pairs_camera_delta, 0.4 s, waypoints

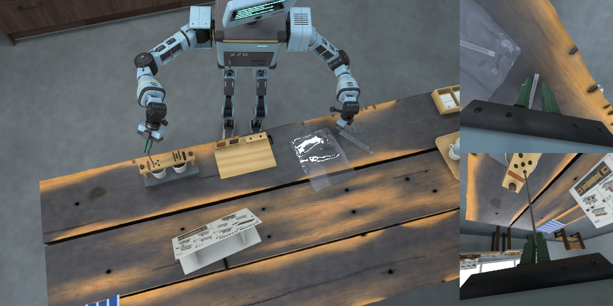R -388 -10 1769, -31 86 41, 90 41 -17, 5. L 638 -153 2196, 0 40 92, 63 -71 31, 21. Base. Camera 2741, 0 -40 -92

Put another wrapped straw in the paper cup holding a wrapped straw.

R: position x=+0 y=+1 z=+0 grip=-5 | L: position x=-2 y=+6 z=+16 rotation rx=+0.0 ry=-0.1 rz=+0.0
